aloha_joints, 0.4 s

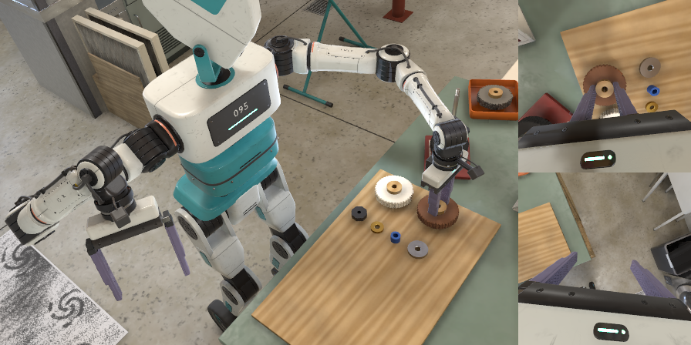R joints 145 81 -101 113 98 -115 54, 367 -442 340, 31 -14 -94, -42 -91 0, 128. L joints 86 35 -88 67 87 -89 32, 580 262 66, 0 0 -100, 0 -100 0, 41. Torso joints 383. Camera 982 -548 1166, -57 39 -72, 68 72 -15
[1.506, 0.617, -1.532, 1.175, 1.521, -1.549, 0.555, 0.32, 2.534, 1.415, -1.771, 1.964, 1.707, -2.009, 0.947, 1.00, 0.383]

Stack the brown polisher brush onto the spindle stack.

[1.592, 0.639, -1.510, 1.190, 1.559, -1.640, 0.549, 0.26, 2.535, 1.413, -1.770, 1.961, 1.709, -2.011, 0.946, 1.00, 0.382]
